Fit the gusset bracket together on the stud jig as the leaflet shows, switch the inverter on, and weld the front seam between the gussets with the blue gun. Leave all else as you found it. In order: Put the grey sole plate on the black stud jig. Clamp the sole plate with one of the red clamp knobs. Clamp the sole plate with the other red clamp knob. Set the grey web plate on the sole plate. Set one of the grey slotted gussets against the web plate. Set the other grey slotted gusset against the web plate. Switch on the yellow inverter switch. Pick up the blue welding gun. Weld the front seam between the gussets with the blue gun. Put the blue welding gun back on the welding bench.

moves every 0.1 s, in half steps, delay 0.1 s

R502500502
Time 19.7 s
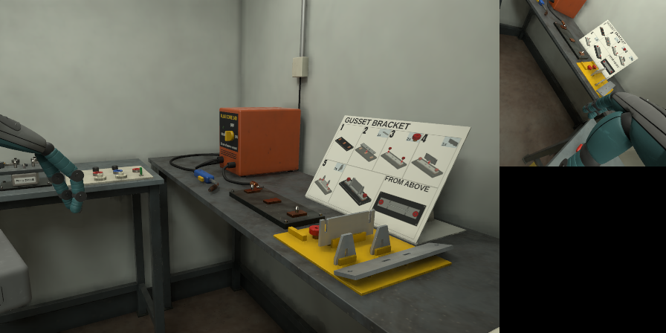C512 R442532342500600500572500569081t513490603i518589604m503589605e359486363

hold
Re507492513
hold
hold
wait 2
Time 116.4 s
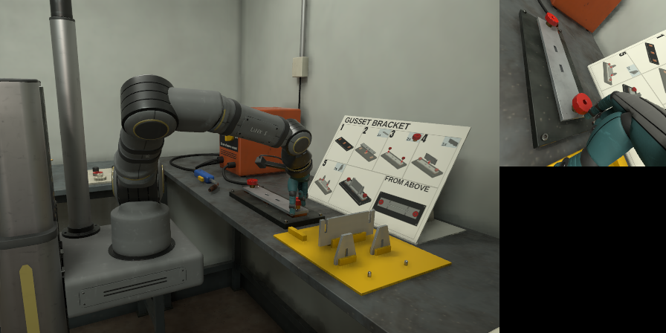C512 R531571468500600500541500591047t513498604i510578605m506536562e459508401

R463504520498486500500
R477502527498486500500i503503500
R490502531498488500500i503506500
R505502532500490500500i502508499
R518502527500490500500i501509499
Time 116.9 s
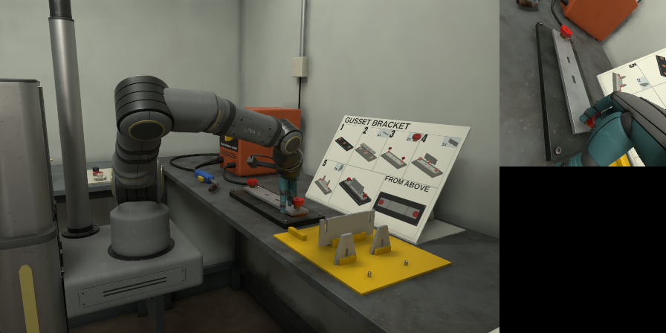C512 R526572472500600499532501595044t513498604i515573607m506536562e459508402

R530502516500490500500i500509498
R541500508500490500500i500509498
R546500494500490500500i498508498
R546500484500492500500i496504499
R537500473500492500500
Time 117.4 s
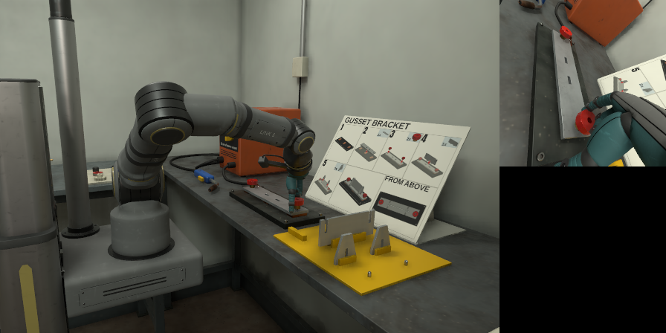C512 R533572474499600500524501597052t513498604i517589603m506536562e467512403

R524500468500492500500i495494502
R509500467500492500500i496490503
R494502473500490500500i497487503
R479502480500490500500i500486503
R467502489500488500500i502487503
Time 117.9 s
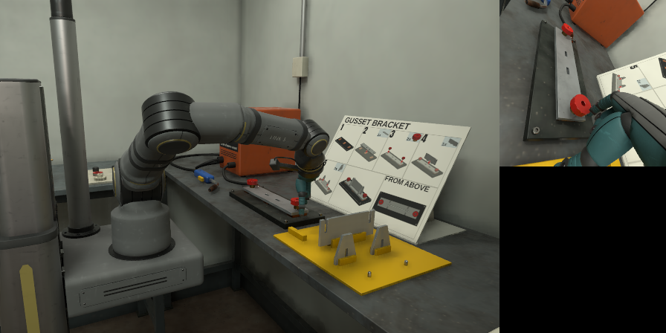C512 R535572468499600500519500598049t513498604i509584604m506536562e468515401

R461500500500488500500i503491502
R454502512498486500500i503493502
R466502524498486500500i503502500
R482504529498486500500i503506500
R498504529498488502500i502508499
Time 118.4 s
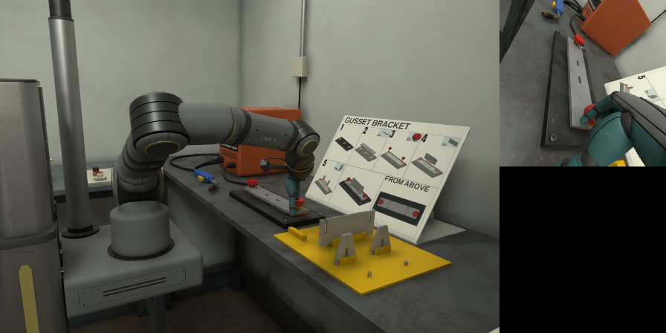C512 R528572470500600500512500599043t513498604i513570607m506536562e465515399

R510502528500488500500i501510499
R526502523500490500500i500511498
R538502514500490500500i499511498
R546502504500492500500i498509498
R548500494500492500500i496504499
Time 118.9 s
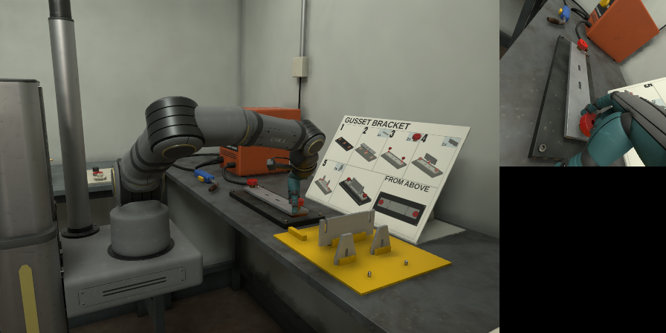C512 R532573474499600500503500600051t513498604i517587604m506536562e473517402

R539500483500492500500
R530500477500492500500i496494501
R514500472500492500500i497490502
R501498469500492498500i498488503
R485498470500490498500i501487503
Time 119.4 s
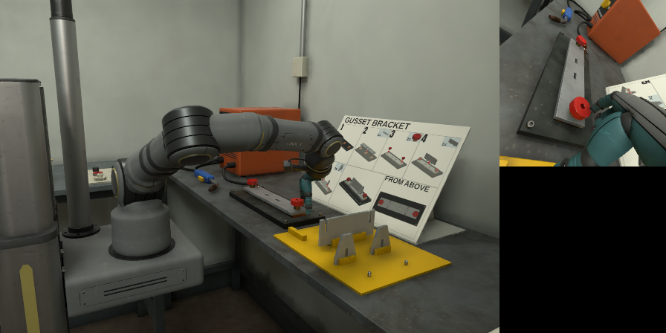C512 R538573471499600500497500600052t513498604i509589602m506536562e476520403

R474498475500488500500i503487504
R463500488500486500500i504490503
R453500500498484502500i504491502
R460502515498486500500i504499500
R475504524498488500500i503504500
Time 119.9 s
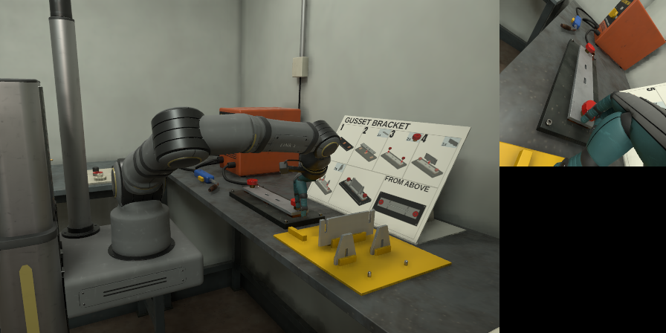C512 R532572468499600500490500600044t513498604i513572606m506536562e473520400

R492502528500488500500i502506500
R504502530500488500500i501508499
R520500526500490500500i500506499
R531500522500490500500i499507499
R528500516i497506499
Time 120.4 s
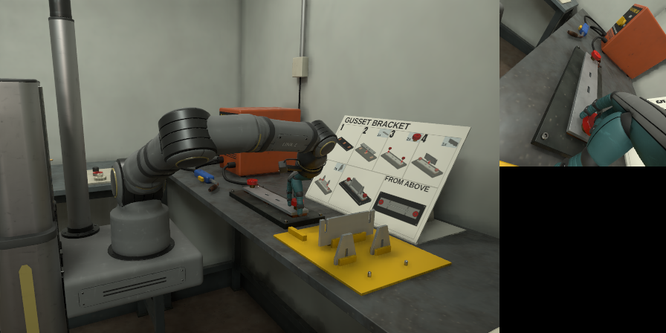C512 R532573473499600499482501598048t513498604i517580606m506536562e477521403

Ri496503499
Ri495498499
R505500497i496496500
R505500497i497495501
Ri497494501
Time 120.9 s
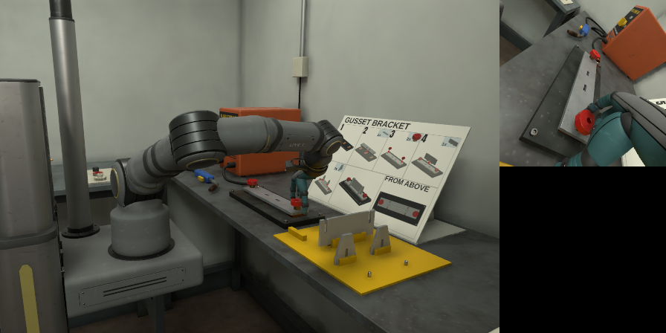C512 R534573475499600499480500598051t513498604i514586604m506536562e480521405

R518500496500500500500i497492501
R530502496500496500500i497491501
R539502489500494500500i497490502
R535500480500492500500i498488502
R521500473500492500500i500488503
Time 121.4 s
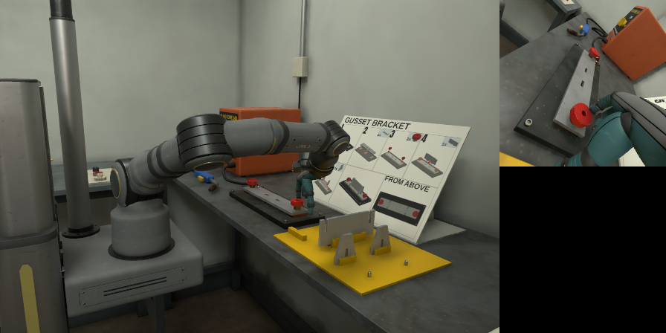C512 R538573475499600499477500597050t513498604i510585604m506536562e482523406

R508500470500490500500i502489502
R491500469500490500500i503490502
R478500472500488500500i503492502
R465500481500488500500
R461500490498486500500i503501501
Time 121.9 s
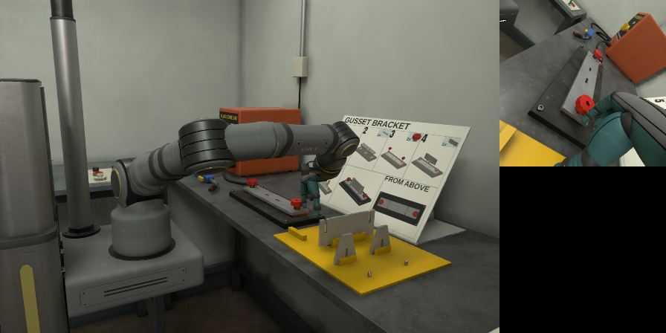C512 R538573468499600500471500596043t513498604i511570607m506536562e482524405

R468500503498488500500i503505500
R474500514498488500500i502508499
R487500523500490500500i501509499
R498502529500490500500i500509498
R515502532500490500500i500508498
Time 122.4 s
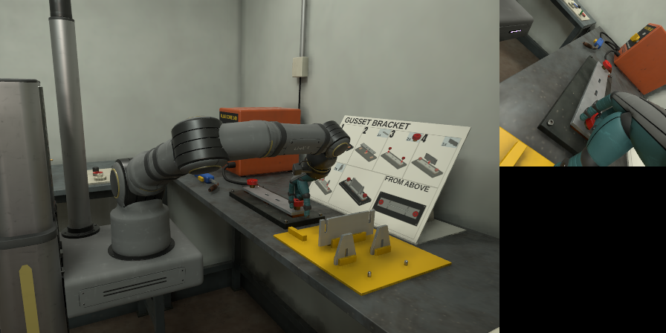C512 R533573471499600499463500593045t513498604i515576607m506536562e481524405

R527500531500490500500i499508498
R538500524500492500500i497506498
R545500517500492500500
R542500503500492500500i495498500
R537500492500492500500i497494502
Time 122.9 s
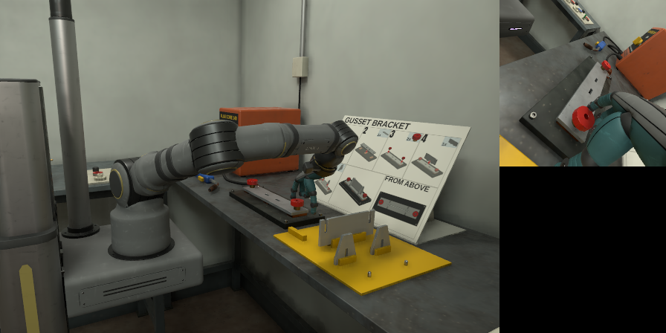C512 R539573476499600499455500590052t513498604i514589603m506536562e489526412

R526500480500492500500i497492502
R517500474500492500500i499490503
R518500480500494500500i500488503
R521500493i503488503
R507502523i504490502
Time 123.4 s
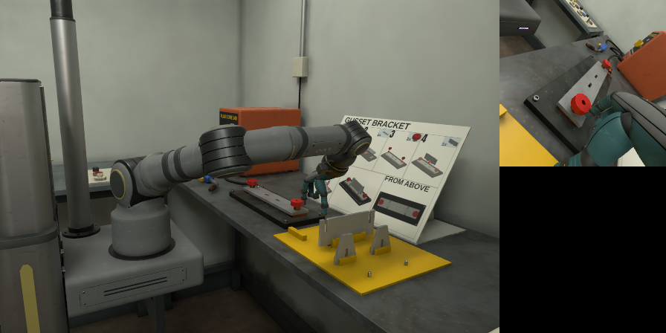C512 R544573473499600500452500587048t513498604i509582605m506536562e491528414

R486502550
R461498556i501503500
R446496543i500505499
R445494520
R454494506
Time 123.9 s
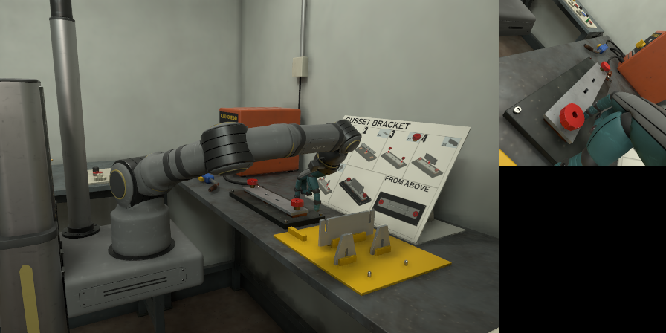C512 R537573481499600499451500587047t513498604i513579605m506536562e490526414

R471496500i500501500
hold
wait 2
Rt499504500i500497500
Rt499506500i500495500
Rt500506500i500495500
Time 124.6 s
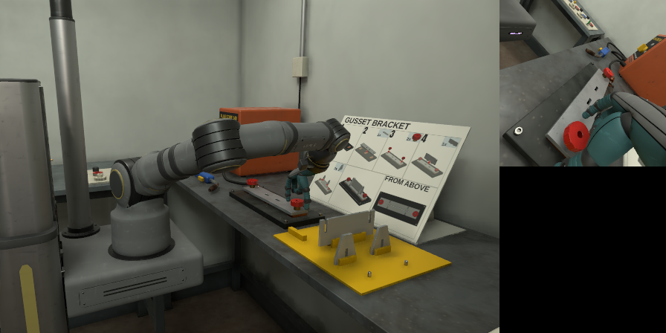C512 R534573481499600499451500587045t513500604i513579605m506536562e488525412

Rt500506500i500495500
Rt500505500i500495500
Rt500505500i500495500
Rt500504500i500495500
Rt500504500i500495500
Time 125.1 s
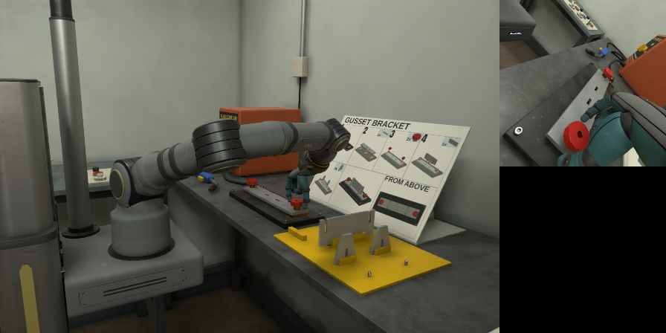C512 R534573481499600499451500587034t513507604i513571605m506536562e488525412

Rt500504500i500495500
Rt500504500i500495500
Rt500504500i500495500
Rt500504500i500495500
Rt500504500i500495500
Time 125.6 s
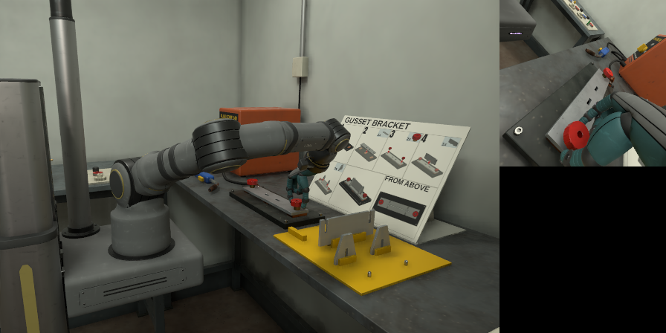C512 R534573481499600499451500587025t513513604i513564605m506536562e488525412

Rt500504500i500495500
Rt500504500i500501500
Rt500504500i500501500
Ri500494499
Rt501515496i502481495m500500498
Rt502526491i504471489m500500497
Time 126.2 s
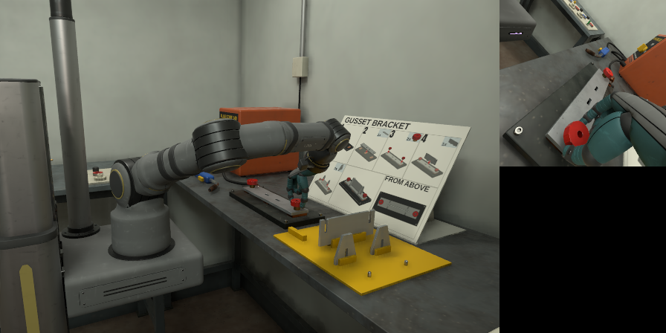C512 R534573481499600499451500587018t513518604i512561605m506536562e488525412

Rt503530489i505469487
R500498498i502469487m500500497
Rt507529489m500500497
Rt509529489i501470487
Rm500500497
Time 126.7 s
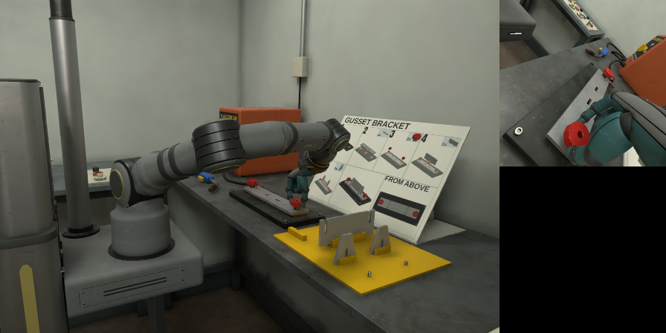C512 R533573481499600499451500587015t509520604i516558605m506536557e488525412

hold
hold
R502498500500522500500m500501498
R502498500500544500500
R500498498500562498500
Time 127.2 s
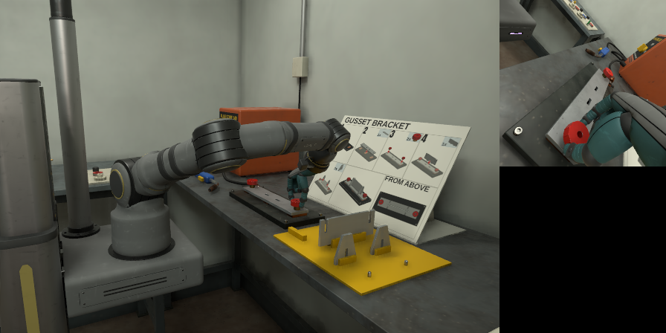C512 R534573481499600499456500590016t514520604i512559605m506537554e487524410

R500498498500568498500
R500498498500570500500
R500498498500570500500
R500498498500570500500
R500498498500570500500
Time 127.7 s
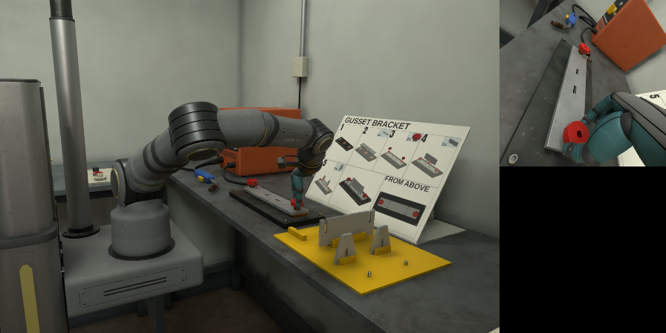C512 R534573481499600499503501600016t515520604i512559605m506537554e475515406

R500498498500570500500
R500498498500570500500
R500498500500570498500t502529488m500501499
R500500500500570498500
R500500500500568498500
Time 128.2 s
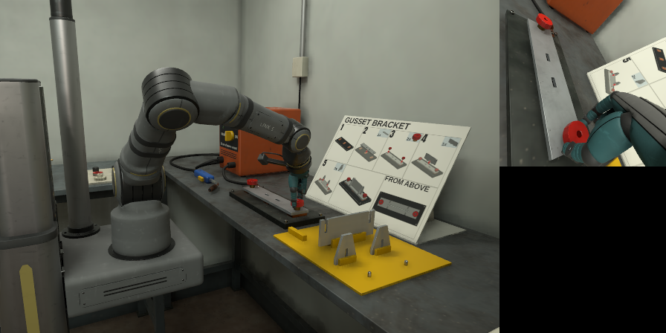C512 R534573481499600499550501586016t515520604i512559605m506538553e463500413

R500498500500568500500
R500498500500568500500
R500498500500570500500
R502496500500570498500t501529489
R502498500500570500500
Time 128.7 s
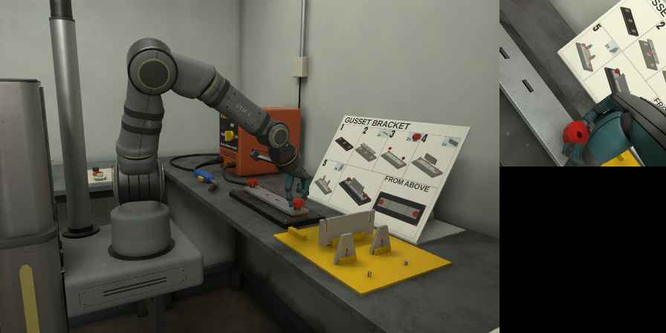C512 R534573481500600500586501552016t514520604i512559605m506538553e451487436

R500500500498568500500
R500500500498568502500
R502498498498568500500
R502498498500570498500
R502496498500570498500
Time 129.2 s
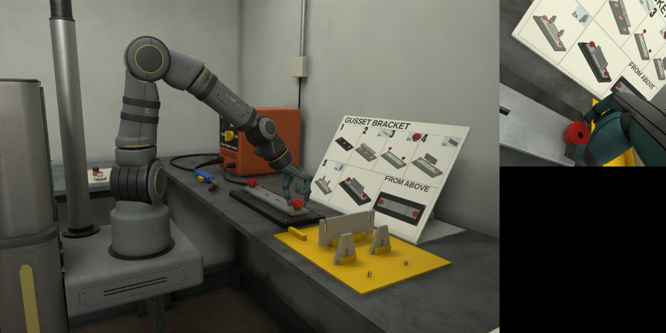C512 R534573482499600499600501505016t510520604i513559605m506538553e447485450

R502498498500570498500
R499498496500570500500t508529489
R499498496498568500500
R499498496498556500500
R500498498498542500500
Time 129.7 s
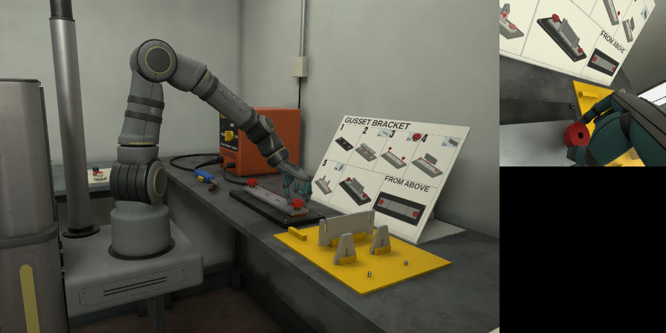C512 R534573482500600500590500457016t507520604i514558605m506538553e449487461

R500500498500498500500t512529489
hold
hold
hold
Rt513530488
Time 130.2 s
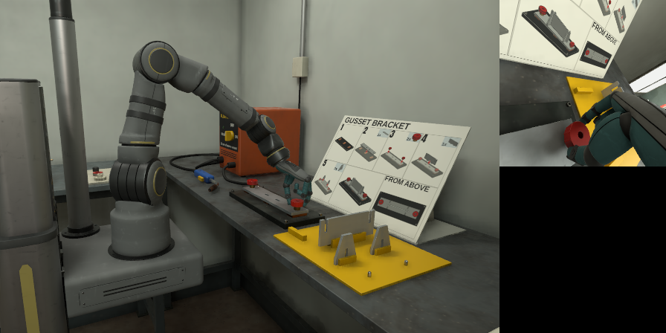C512 R534573482500600499589500455016t508520604i514558605m506538553e449487461

Rt512527491i503473489
Rt505513497i500487496
Rt499500500i500500501
Rt499499500i500501500
Rt500498500i500501500
Rt501498500i500501500
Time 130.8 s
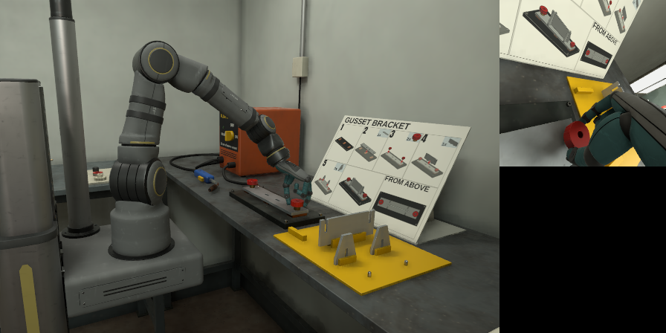C512 R534573482500600499589500455020t507518604i514561606m506538553e449487460

Rt501496500i500503500
R502498500t503492500i500509499m500499504
Rt503494500i499508499m500498506
Rt503496501i499504500m500498506
Rt502499500i499499500m500500505
Rt502500500m500500504
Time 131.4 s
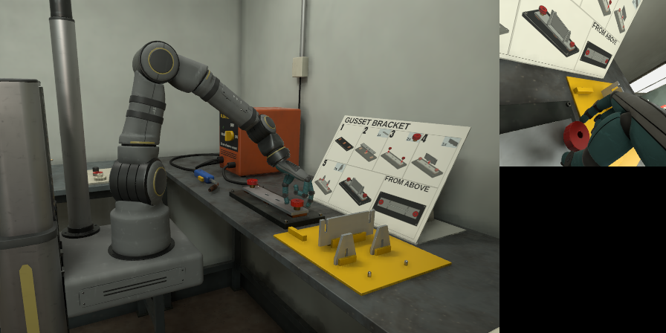C512 R534573482500600499589500455030t511511604i513569605m506536559e449487461

hold
hold
R502474500
R505446497500502500500
R518426478500510500500
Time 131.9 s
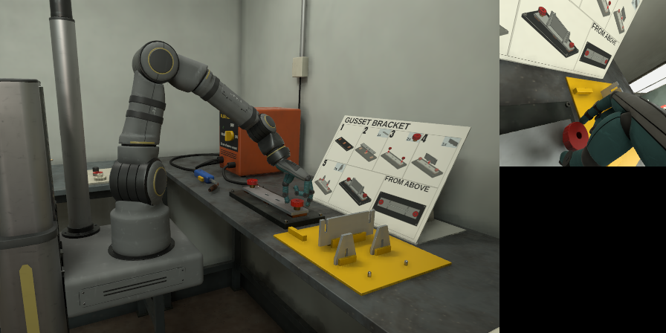C512 R534569482500600500589500455028t512511604i513568605m506536562e448486458

R532426450500522500500
R553448415500538500500
R568472389500550500500
R577494373500556500500
R575502373500556500500
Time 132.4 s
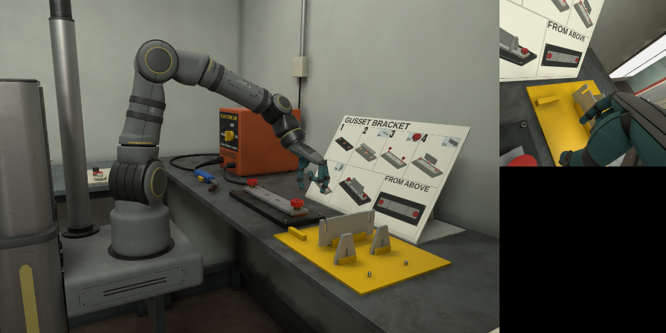C512 R544559465499600500574500433028t512511604i513568605m506536562e452487461

R569506385500550500500
R560506401500544500500
R548506420500536498500
R535504437500528498500
R522502460
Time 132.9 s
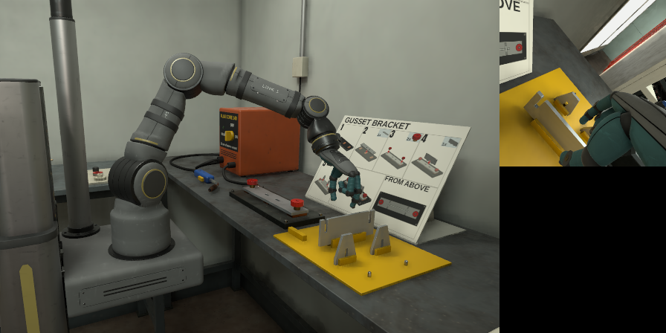C512 R556560445499600500550501413028t512511604i513568605m506536562e465494469

R510500481500508500500
hold
hold
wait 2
Rt500498501i500503501m499500504
Rt500491501i502510501m499503517
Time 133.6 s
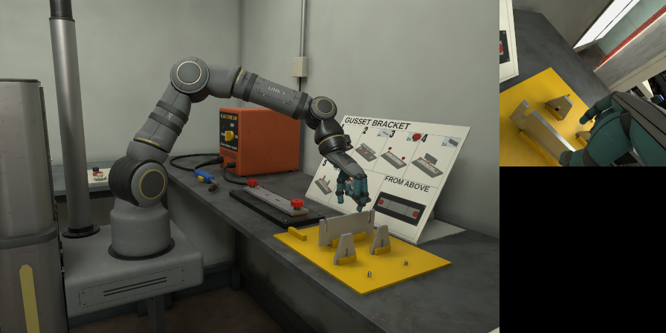C512 R558560442499600500547501412029t512511604i513568605m506536562e467495470

Rt500484500i504514500m498520535
Rt500482498i505517498m498546537
Rm499545524
Rm500534508
Rm500516500
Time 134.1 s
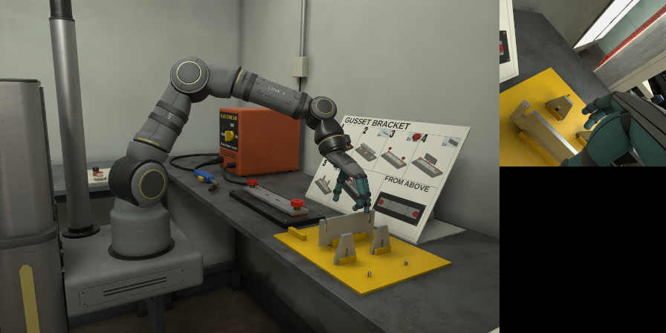C512 R558560442499600500547501412079t512491603i518588604m503579606e467495470

Ri500501500
hold
hold
hold
hold
hold
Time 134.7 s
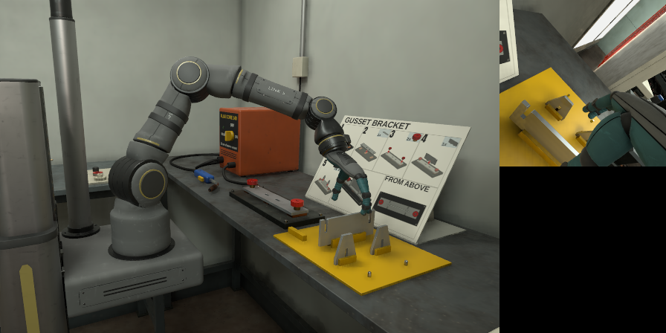C512 R558560442499600500547501412081t512490603i518589604m503589605e467495470

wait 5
Rt500510501i500496501m500495500
Rt500515501i500490501m500489500
Rt500516501i500488501m500487500
Rt500514500i500488500m500487500
Rt500513500i500489500m500488500
Rt500511500i500489500m500488500
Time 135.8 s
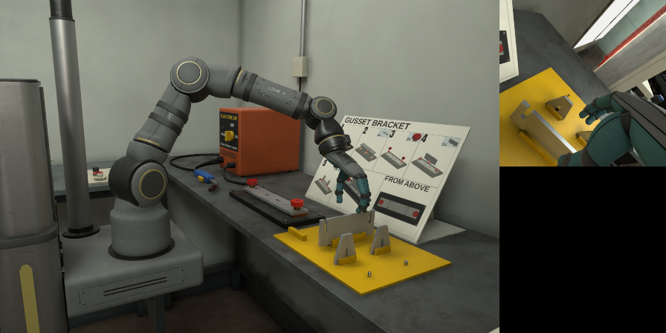C512 R558560442499600500547501412049t512511604i518572606m503572605e467495470

Rt500505500i500489500m500489500
Rt500504500i500495500m500495500
Ri500495500m500496500
Rt501505499i500496499m500499500
Rt500499500i500498500
